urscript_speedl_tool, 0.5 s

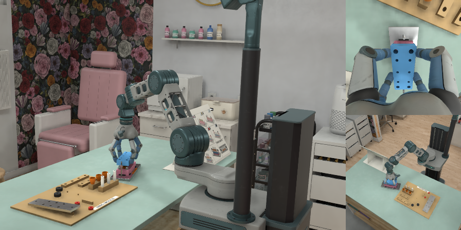R -199 592 1913, -1 100 0, -59 0 81, 79, tips 0 -49 157, 49 0 157, 0 49 157, -49 0 157. Base. Camera 1522, 1 20 98, 100 -3 0

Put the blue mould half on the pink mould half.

speedl(in_tool([0.003, -0.001, 0.022, 0.00, 0.00, 0.00]), a=5)
rq_move(154)
set_thumb([0.000, 0.000, 0.000])
set_index([0.000, 0.000, 0.000])
set_middle([0.000, 0.000, 0.000])
set_ring([0.000, 0.000, 0.000])
set_base([0.000, 0.000, 0.000])
